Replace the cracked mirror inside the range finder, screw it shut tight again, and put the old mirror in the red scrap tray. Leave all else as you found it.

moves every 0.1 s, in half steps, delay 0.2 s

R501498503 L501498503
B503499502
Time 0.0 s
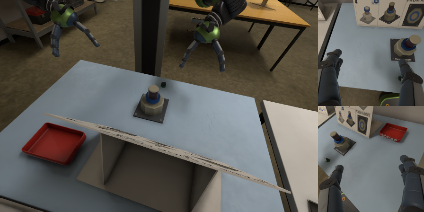C549 R426579387537568436410510458126t500425646i512574647m488574647e427540493 L545579371495576435404513523126t500575645i512426647m488426647e551540488

B511498507
B523496514
B534494520
B543492525
B549492528
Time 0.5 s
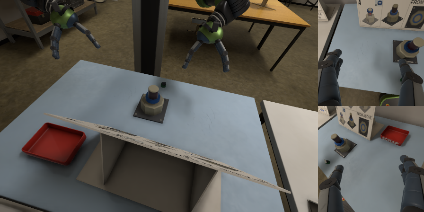C549 R430578377539567437411509455126t500425646i512574647m488574647e427540482 L550578366497576435403513520126t500575645i512426647m488426647e551540482

B552492531
B552492531
B549492530
B544492526
B536494522
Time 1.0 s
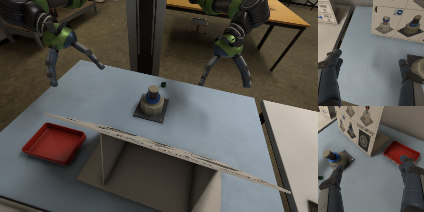C549 R443579343546568442417510445126t500425646i512574647m488574647e429540449 L563579345504576435401513509126t500575645i512426647m488426647e552540462

B526495516
B515497509
hold
hold
hold
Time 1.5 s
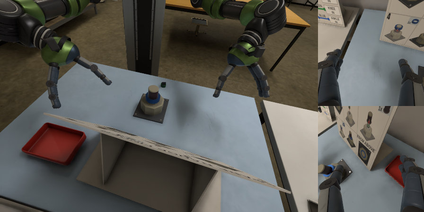C549 R450579329549568445420510441126t500425646i512574647m488574647e431540434 L570579337507576436401513504126t500575645i512426647m488426647e553540454

hold
hold
hold
hold
hold
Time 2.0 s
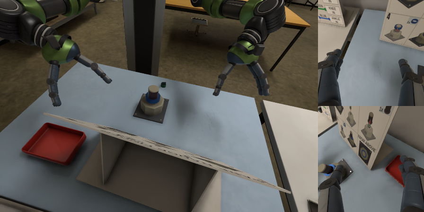C549 R450579329549568445420510441126t500425646i512574647m488574647e430540434 L570579337507576436401513504126t500575645i512426647m488426647e553540453

hold
hold
hold
L500500500
R498500504503502503500t500507500i500493500m500493500 L489500500503502499500t500492500i500508500m500508500
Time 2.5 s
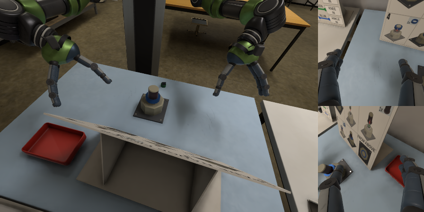C549 R450579330549568444420510441126t500425646i512574647m488574647e430540434 L570579338507576436401513504126t500575645i512426647m488426647e553540454

R492500512507508510500t500512500i500488500m500488500 L468500503508508497500t500488500i500512500m500512500
R487500520512514516500t500511500i500489500m500489500 L438500505513516495500t500489500i500511500m500511500
R480502530517520521500t500511499i500490499m500490499 L413502507518524493500t500489500i500511500m500511500
R477504538520524524500t500511500i500489500m500489500 L397506511521530492500t500489500i500511500m500511500
R473506541522528525500t500511500i500489500m500489500 L388508516524532491500t500489500i500511500m500511500
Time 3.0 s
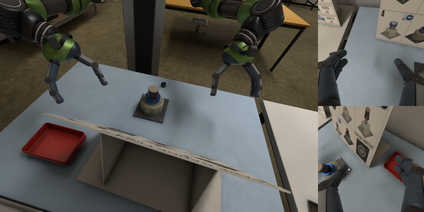C549 R447579333537576447414506449101t500440646i512559647m488559647e432541437 L559579338503581442402515516101t500560646i512441647m488441647e552539452

R470508543522532525500t500512500i500488500m500488500 L386510519526534492500t500489500i500511500m500511500
R468510547522534523500t500511500i500489500m500489500 L386510524526534492500t500499500i500501500m500501500
R467514553521536521500t500511500i500489500m500489500 L387512526526534492500t500492500i500506500m500506500
R465516559519538517500t500511500i500488500m500488500 L389512532524534491500t500496500
R465520563515540511500t500512500i500488500m500488500 L392512535523536493500i500504500m500504500
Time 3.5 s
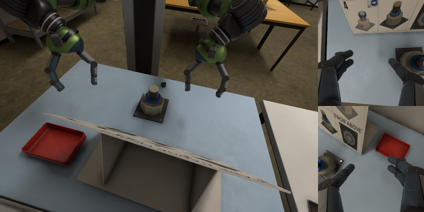C549 R439582343510589455404496473068t500457646i512542647m488542647e434542446 L534582343497591458411517543079t500548646i512452647m488452647e547538445

R465522563511540505500t500512500i500488500m500488500 L397514539523534493500t500497500i500503500m500503500
R468524562509536500500t500505500i500497500m500497500 L403512540523534493500t500488499i500509500m500509500
R473522556504530495500t500506499i500495499m500495499 L412514540520530494500t500498500i500502500m500502500
R477520547501524492500t500503500i500497500m500497500 L425512536518528495500t500502500i500499500m500499500
R485516535500518491500t500505499i500496499m500496499 L437512533515524496500
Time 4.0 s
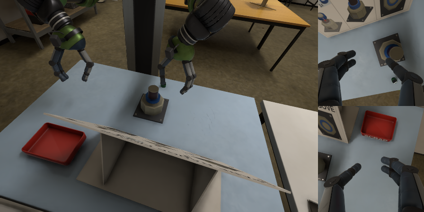C549 R432587355497592461400496497045t500469646i512531647m488531647e437542460 L514585350494596473425513564062t500539646i512460647m488460647e541536440

R489512526501512494500t500513497i500490498m500490498 L449508530512520497500
Rt500501500i500499500m500499500 L461508524510516498500
Rt500507498i500494499m500494499 L474506519507510499500
Rt500495501i500502501m500502501 L486502511
Ri500501501m500501501
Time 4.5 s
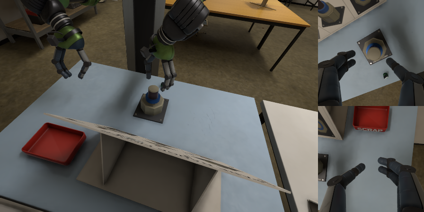C549 R430590360498592462400500506031t500477644i512525646m488525646e439542465 L502588356494598483435509576071t500545646i512456647m488456647e536534437

Rt500495502
Rt500498501
R501498503
hold
hold
R500498504 L503498503
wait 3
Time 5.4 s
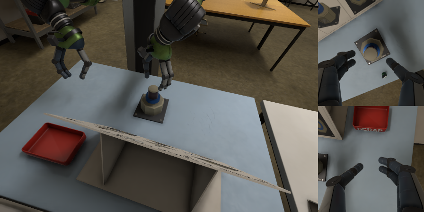C549 R430589360498592462400500506035t500473645i512525647m488525647e439542465 L502588357494598484435508576071t500545646i512456647m488456647e536534437

L500508500505506498500t500498500i500503500m500503500
L497520497511514494500t500497500i500502500m500502500
L497534492517522492500t500498500i500502500m500502500
R502498501 L497542492517526490500t500496499i500503499m500503499
L499544493515530491500t500500499i500500499m500500499
L498542495512530492500i500501500m500501500
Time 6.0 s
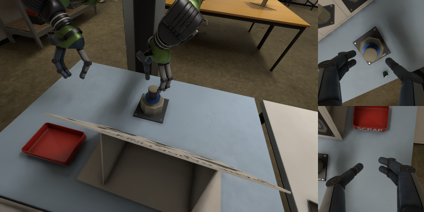C549 R430589360497592462400500506035t500473645i512525647m488525647e439542465 L501592356496600491443505582067t500542646i512458647m488458647e534530429

L500538500509530495500t500501500i500499500m500499500
L499534502506528496500
L501530503503526497500
L502526501501524498500
L502520501500520500500
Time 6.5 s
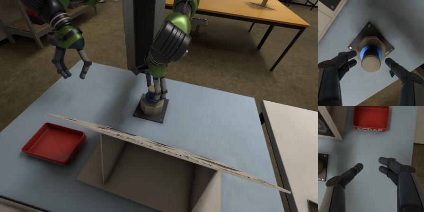C549 R430589360498592462400500506035t500473645i512525647m488525647e439542465 L501601355500600500462500593066t500542645i512459646m488459646e530523419

L501518503500518500500
L501512503500514500500
L501510503500510500500
hold
hold
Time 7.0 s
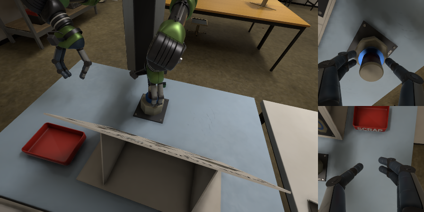C549 R430589360498592462400500506035t500473645i512525647m488525647e439542465 L501606355500600500477500597066t500542645i512459646m488459646e528520416

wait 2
Lt500495500i500505500m500505500
L501498503500498500500
L501500503500496500500t500495500i500505500m500505500
L501500503500494500500t500495500i500505500m500505500
L501498503499490502500t500501500i500505500m500505500
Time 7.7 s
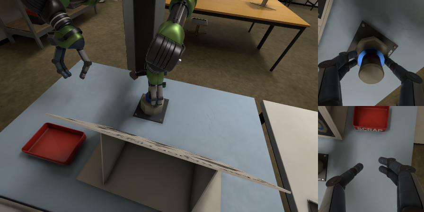C549 R430589360498592462400500506035t500473645i512525647m488525647e439542465 L501606355500600501477499597058t500538645i512462646m488462646e528519415

L501498503499480502500t500501500i500505500m500505500
L502498501498464499500t500499500i500500501m500500501
L503498503500444500500t500491499i500503500m500504500
L503498503500424500500t500484497i500509498m500509498
L503498503500406500500t500481496i500514497m500514497
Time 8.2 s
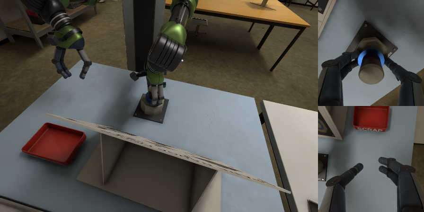C549 R430589360498592462400500506035t500473645i512525647m488525647e439542465 L501606355500600500457500591054t500537645i512466647m488466647e530522418

L501498503500398500500t500483496m500514497
L503498503499394502500t500482496i500515497m500515497
L501498503497392501500
L501498503497390501500
L501498503498392499500
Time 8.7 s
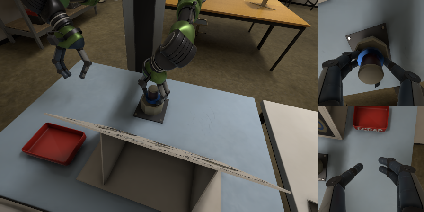C549 R430589360498592462400500506035t500473645i512525647m488525647e439542465 L501606355500600501411500545050t500535645i512467647m488467647e535531431

L501496503499392502500
L501496503499394502500
L501496503497394501500
L501496503498398499500
L501496503498406499500
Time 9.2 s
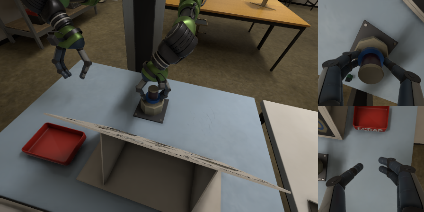C549 R430589360498592462400500506035t500473645i512525647m488525647e439542465 L501606355500600501406500465050t500535645i512467647m488467647e538538445

L501496503498422499500
L499496502498442499500
L499496502498466499500
hold
hold
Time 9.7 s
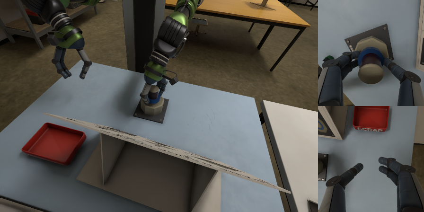C549 R430589360498592462400500506035t500473645i512525647m488525647e439542465 L501606355499600501444500417050t500535645i512467647m488467647e537539451

hold
hold
Lt500491499i500507499m500507499
L501498503t500501500i500501500m500501500
L501498503500504500500t500502500i500499500m500499500
L501498503500510500500t500503500i500497500m500497500
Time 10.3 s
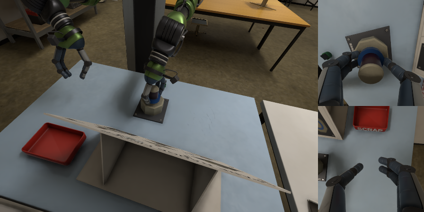C549 R430589360498592462400500506035t500473645i512525647m488525647e439542465 L501606355500600500447500415053t500536645i512466647m488466647e537539452

L501498503500524500500t500503500i500496500m500496500
L501500503500540500500t500504500i500494500m500494500
L502500501500564500500t500503500m500496500
L502500501500586500500i500497500
L502498501500608500500
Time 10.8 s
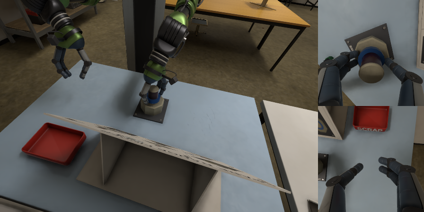C549 R430589360498592462400500506035t500473645i512525647m488525647e439542465 L501606355500600500429500429062t500541645i512461647m488461647e538539450

L502498501500622500500
L500496500499632502500
L500498500501634503500
L499498502502636501500
L499498502502636501500
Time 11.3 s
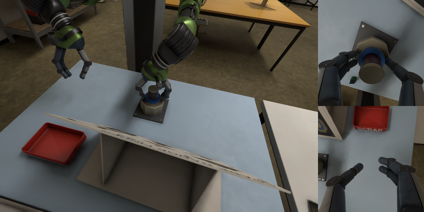C549 R430589360498592462400500506035t500473645i512525647m488525647e439542465 L501606355501600499401501513063t500541645i512460647m488460647e537534436

L499496502502636501500
L501496503503634499500
L501496503501634498500
L501498503501636498500
L500498504501636498500
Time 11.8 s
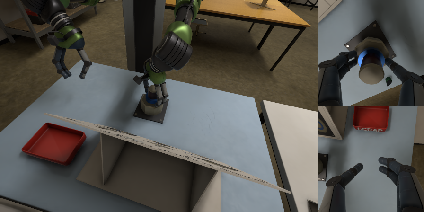C549 R430589360497592462400500506035t500473645i512525647m488525647e439542465 L501606355499600499459500591063t500541645i512460647m488460647e530522418

L502496505501636498500
L502496505499636497500
L501496503499636497500
L501498503499636497500
L502498501499636497500
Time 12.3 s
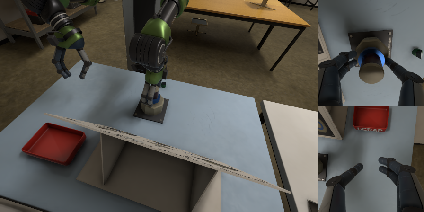C549 R430589360498592462400500506035t500473645i512525647m488525647e439542465 L501606355498600500566501575063t500541645i512460647m488460647e521518416

L503500503499636497500
L503500503497636497500
L503500503496634498500
L503498503496634498500
L504498502498636499500
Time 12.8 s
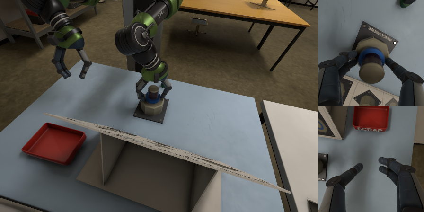C549 R430589360498592462400500506035t500473645i512525647m488525647e439542465 L501606355499600501600501493063t500541645i512460647m488460647e522528430

L502498501498636499500
L502498501497636501500
L501498503497634503500
L502498501495620502500
L502498501495604502500
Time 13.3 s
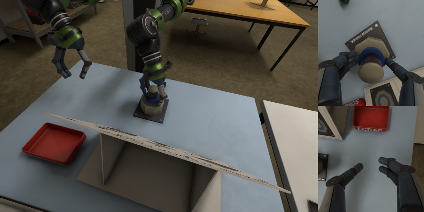C549 R430589360498592462400500506035t500473645i512525647m488525647e439542465 L501606355500600502545502411063t500541645i512460647m488460647e531537446

L502498501497580503500
L502498501497560503500
L500498500497534501500
hold
L502498501500504500500
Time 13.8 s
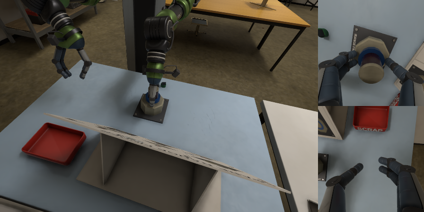C549 R430589360498592462400500506035t500473645i512525647m488525647e439542465 L501606355500600500487500401063t500541645i512460647m488460647e536539452

hold
hold
Lt500496501i500504500m500504500
L501500503500498500500t500495501i500505500m500505500
L501500503500496500500i500505500m500505500
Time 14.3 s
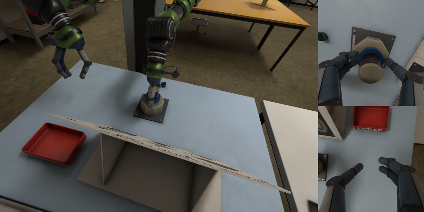C549 R430589360498592462400500506035t500473645i512525647m488525647e439542465 L501606355500600500486500401062t500540645i512460647m488461647e536539452

L498498504500494500500t500495500i500505500m500505500
L499498502500488500500t500495500i500505500m500505500
L499498502499480502500t500500499i500505500m500500499
L501498503500464500500t500496499i500503499m500503499
L501498503500446500500t500489497i500508498m500509498
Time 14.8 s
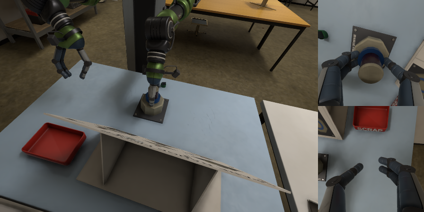C549 R430589360498592462400500506035t500473645i512525647m488525647e439542465 L501606355500600500495500400054t500537646i512466647m488465647e535539452

L499498502500422500500t500481496i500512497m500513498
L499498502500404500500t500480496i500513498m500514498
L499498502500388500500t500481496
L499498502499378497500i500513498
L499498502499370497500i500513497
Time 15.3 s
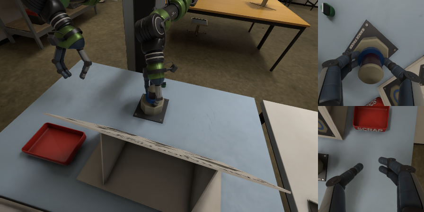C549 R430589360497592462400500506035t500473645i512525647m488525647e439542465 L501606355499600501549501413050t500535645i512467647m488466646e531537447

L499498502501368498500
L500498500500368500500
L500498500501368498500
L500496500501368498500
L502496501503368499500
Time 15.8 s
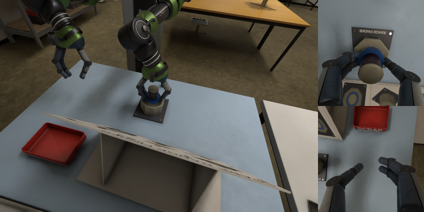C549 R430589360497592462400500506035t500473645i512525647m488525647e439542465 L501606355500600499600500504050t500535645i512467646m488467646e522529431

L502496501502368501500
L502498501502368501500
L502496501502368501500
L502496501502368501500
L502496501501368503500
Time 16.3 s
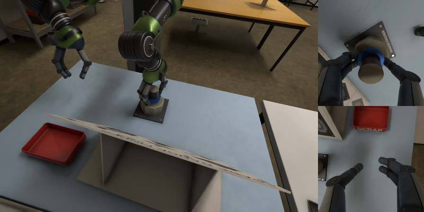C549 R430589360498592462400500506035t500473645i512525647m488525647e439542465 L501606355501600499559500581050t500535645i512468646m488467646e521517416

L502498501501366503500
L502498501501366503500
L502498501501366503500
L502498501498368504500
L502498501498368504500
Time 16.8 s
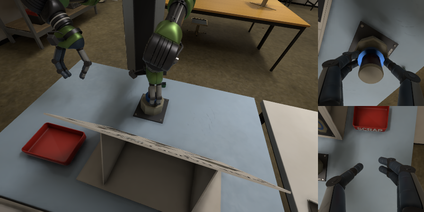C549 R430589360498592462400500506035t500473645i512525647m488525647e439542465 L501606355502600500455501589050t500535645i512468646m488467646e529521417

L501498503498368504500
L501498503498366504500
L501498503498366504500
L503498503497368503500
L503498503497368501500
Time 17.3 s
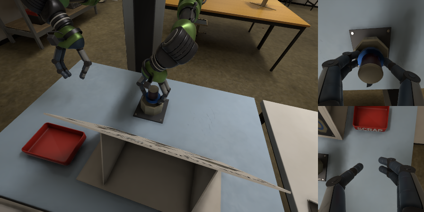C549 R430589360498592462400500506035t500473645i512525647m488525647e439542465 L501606355501600501402501520050t500535645i512468646m488467647e536533434

L501498503497370501500
L501498503497380501500
L501496503497396503500
L501496503496420500500
L501496503496440500500
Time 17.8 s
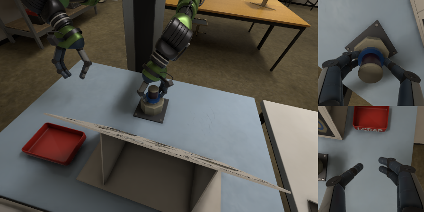C549 R430589360498592462400500506035t500473645i512525647m488525647e439542465 L501606355500600502426501433050t500535645i512468646m488467647e538539449

L499498502497466501500
L499498502497484501500
hold
hold
hold
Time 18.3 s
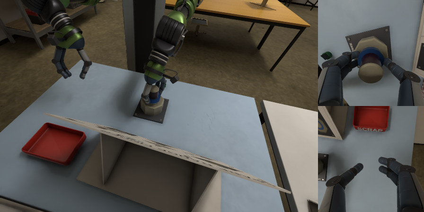C549 R430589360498592462400500506035t500473645i512525647m488525647e439542465 L501606355500600500447500415050t500535645i512467646m488467647e537539452

L501498503t500491499i500507499m500507499
L501498503500502500500t500501500i500501500m500501500
L501498503500504500500t500502500i500499500m500499500
L501498503500508500500t500502500i500497500m500497500
L501498503500522500500t500503500i500496500m500496500
L501500503500540500500t500504500i500494500m500495500
L502500501500564500500t500504500
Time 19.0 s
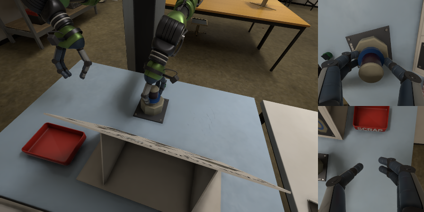C549 R430589360498592462400500506035t500473645i512525647m488525647e439542465 L501606355500600500444500417056t500538645i512465647m488464647e537539451

L502498501500586500500t500502500i500497500
L500498500500608500500
L502498501499624502500
L500498500499632502500
L500498500501636503500
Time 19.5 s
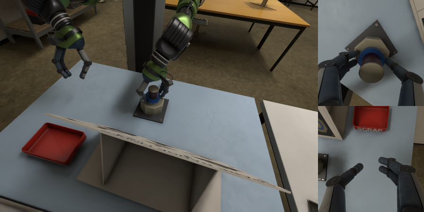C549 R430589360498592462400500506035t500473645i512525647m488525647e439542465 L501606355501600500404501472064t500541645i512460647m488460647e538537443

L500498500502636501500
L500496500502636501500
L501496503503634499500
L501496503503634499500
L500498504503634499500
